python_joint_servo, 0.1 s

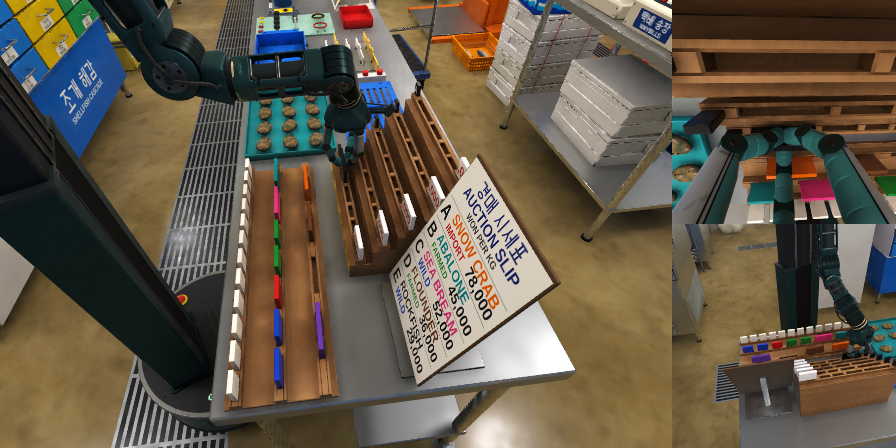R joints 24 11 81 32 -76 115, 451 -111 886, -7 -3 -100, -80 -60 7, 2, tips 0 -6 151, 6 3 151, -13 8 153. Torso joints 843. Base. Camera 115 -682 1411, 31 58 -75, 87 -49 -3
arm.servo_j([0.419, 0.190, 1.408, 0.567, -1.319, 2.015])
arm.gripper.move(0.002)
arm.move_thumb(0.000, -0.006, 0.151)
arm.move_index(0.006, 0.003, 0.151)
arm.move_middle(-0.013, 0.008, 0.153)
torso.move(0.843)
base.move(0.000, 0.000, 0.000)

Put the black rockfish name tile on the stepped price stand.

arm.servo_j([0.419, 0.194, 1.400, 0.559, -1.321, 2.017])
arm.gripper.move(0.004)
arm.move_thumb(0.000, 0.003, 0.145)
arm.move_index(-0.008, -0.004, 0.141)
arm.move_middle(0.006, -0.003, 0.141)
